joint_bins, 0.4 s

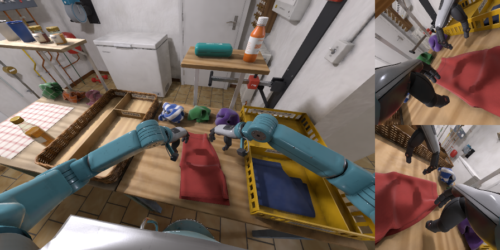R joints 56 39 -64 108 54 -58 12, 476 -81 77, 0 4 -100, 64 77 3, 50, tips 15 14 124, 21 79 126, 4 79 125. L joints 37 32 -50 123 24 -80 37, 439 87 77, 2 -4 -100, -90 43 -3, 50, tips 15 -14 124, 21 -80 125, 4 -79 125. Torso joints 309. Base. Head 9 49. Camera 145 12 561, 65 10 -75, 15 -99 0

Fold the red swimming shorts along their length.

137 120 126 101 159 142 77 128 128 129 128 128 128 128 128 128 128 144 141 128 100 179 171 64 122 128 127 128 128 131 128 128 130 128 128 128 128 128 128 128
